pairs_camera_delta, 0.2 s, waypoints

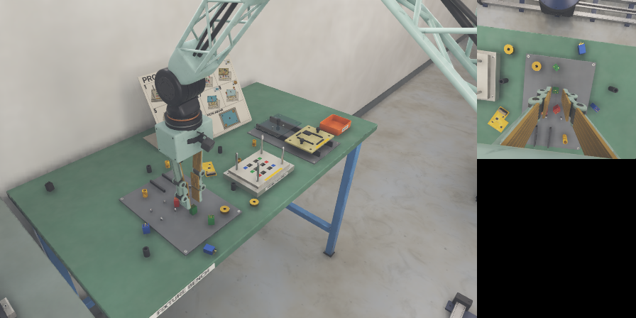R -134 105 960, -1 82 57, -68 41 -60, 30. Base. Camera 710, 1 -82 -57

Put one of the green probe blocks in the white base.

position x=+4 y=+11 z=+9 rotation rx=+0.0 ry=-0.4 rz=-0.3 | base forward=+0 left=+0 turn_left=+0.0
